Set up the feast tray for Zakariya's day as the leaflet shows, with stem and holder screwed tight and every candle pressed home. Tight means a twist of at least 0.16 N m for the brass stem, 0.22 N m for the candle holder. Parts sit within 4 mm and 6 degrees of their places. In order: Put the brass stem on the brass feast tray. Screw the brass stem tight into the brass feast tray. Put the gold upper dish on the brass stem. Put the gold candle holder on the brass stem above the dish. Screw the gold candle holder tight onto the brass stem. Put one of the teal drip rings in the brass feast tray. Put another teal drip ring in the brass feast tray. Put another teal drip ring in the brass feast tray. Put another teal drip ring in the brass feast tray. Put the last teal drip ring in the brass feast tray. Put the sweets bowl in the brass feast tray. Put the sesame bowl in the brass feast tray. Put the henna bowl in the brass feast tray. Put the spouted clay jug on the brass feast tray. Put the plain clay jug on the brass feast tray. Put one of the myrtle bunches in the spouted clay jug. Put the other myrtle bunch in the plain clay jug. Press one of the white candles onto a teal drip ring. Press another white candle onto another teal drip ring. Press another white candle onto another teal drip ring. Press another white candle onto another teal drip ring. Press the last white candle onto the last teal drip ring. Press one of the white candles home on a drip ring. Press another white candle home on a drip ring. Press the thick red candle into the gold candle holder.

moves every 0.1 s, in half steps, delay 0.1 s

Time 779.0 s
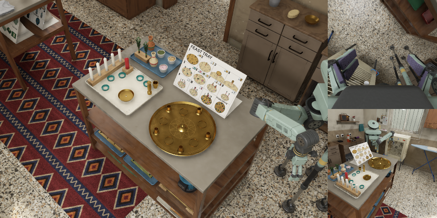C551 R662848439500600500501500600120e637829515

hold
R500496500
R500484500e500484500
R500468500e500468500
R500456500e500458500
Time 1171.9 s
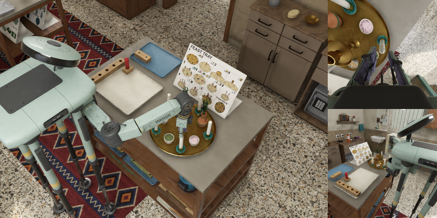C551 R534849490500600500476500403031e452809460

R500556500
R500546500
R500534500
R500520500
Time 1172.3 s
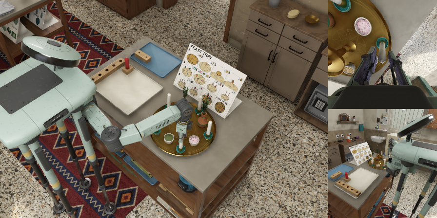C551 R534860490500600500476500403031e452815457

R498510500
hold
hold
hold
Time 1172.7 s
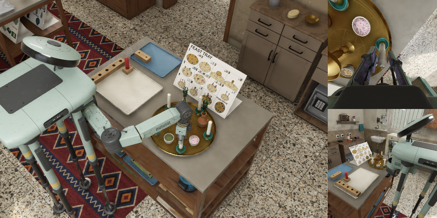C551 R534863490500600500476500403031e452817457

R500500500500500500479
hold
hold
hold
hold
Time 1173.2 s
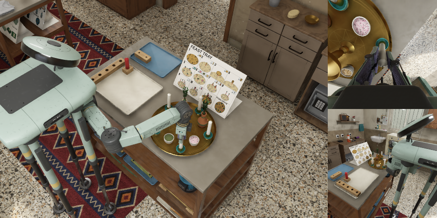C551 R534863490500600500476500403019e452817457

hold
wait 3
R502498500
hold
R500498500
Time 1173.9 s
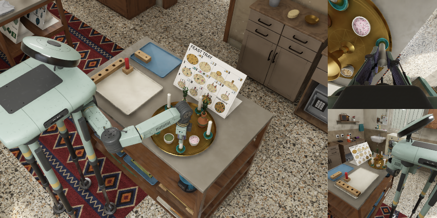C551 R534863490500600500476500403018e452817457

hold
hold
hold
R500484500
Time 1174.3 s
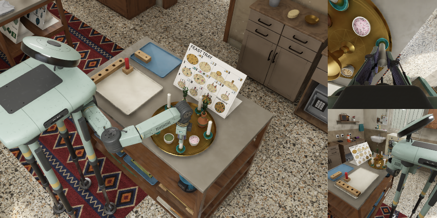C551 R534863490500600500476500403018e452816457

R500468500
R500460500
R500464500
R500478500
